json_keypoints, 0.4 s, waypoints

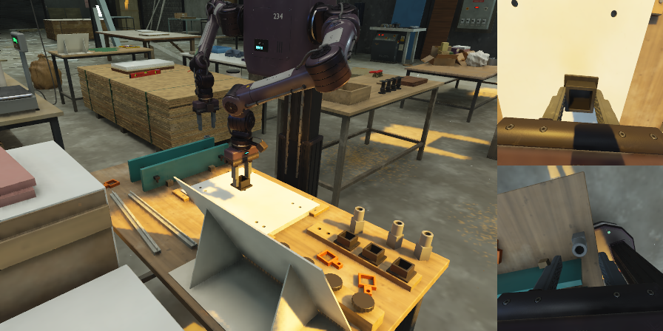R 94 -375 127, 0 1 -100, -97 26 0, 56. L 356 66 99, 0 0 -100, 99 -13 0, 41. Base. Camera 1128 744 625, -70 -58 -42, -65 76 1
{"right": {"points": [94.3, -376.0, 246.7, 130.9, -385.0, 126.7, 57.6, -365.4, 126.8]}, "left": {"points": [355.5, 65.8, 219.2, 385.7, 62.2, 99.2, 325.3, 69.9, 99.2]}, "base": [0.0, 0.0, 0.000]}

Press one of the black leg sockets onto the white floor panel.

{"right": {"points": [94.2, -375.6, 247.0, 130.9, -384.7, 127.0, 57.5, -365.1, 127.1]}, "left": {"points": [372.1, -85.0, 213.3, 397.7, -88.4, 93.4, 347.1, -81.9, 93.3]}, "base": [-0.1, 0.1, 0.000]}
